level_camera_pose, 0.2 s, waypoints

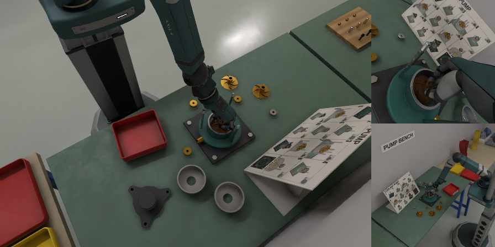R 131 760 389, -1 100 0, 82 0 -57, 15, tips 15 32 123, 21 62 124, 4 62 123. Base. Camera 837, 0 89 45, 100 0 0
R533690347499600500582500443015t500500500i500500500m500500500 B500500500

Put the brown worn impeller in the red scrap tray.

R533690348500600500582500442000t503517494i499489497m500497500 B500500499
